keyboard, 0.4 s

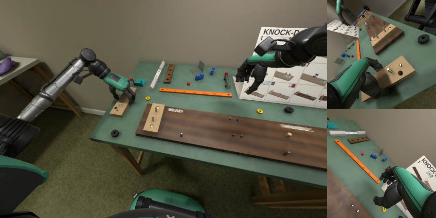R 285 275 340, 0 100 0, -5 0 100, 52, tips 15 13 124, 21 80 125, 4 80 125, -12 81 122, -28 83 110. L -205 408 408, 0 100 0, -98 0 22, 53, tips 15 -13 125, 24 -80 125, 7 -81 125, -10 -40 60, -21 -39 54. Base. Head 12 42. Camera 426, -2 76 64, 100 3 0

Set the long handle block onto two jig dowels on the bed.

L> r5 s1 x15 thumb 0 5 1 index 0 -3 0 middle 0 -3 0 ring 0 -1 -2 little 0 -1 -1
